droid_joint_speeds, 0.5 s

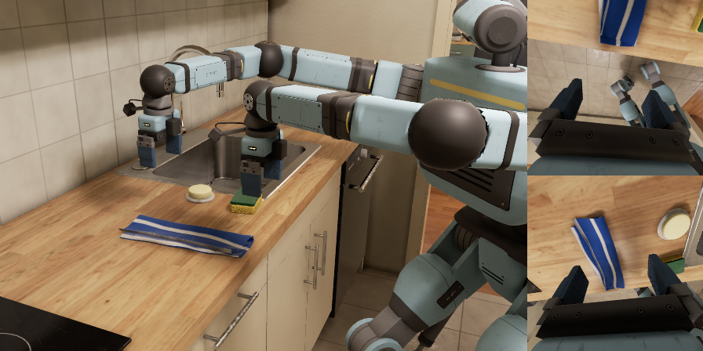R joints 100 35 -100 69 -82 89 80, 746 -311 1083, 1 -1 -100, -72 -69 0, 94. L joints 101 5 -97 82 -78 86 29, 583 -76 1082, 0 0 -100, -73 -69 0, 94. Torso joints 287. Camera 956 846 1485, -35 -86 -37, -93 37 1

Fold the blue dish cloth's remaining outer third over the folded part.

done
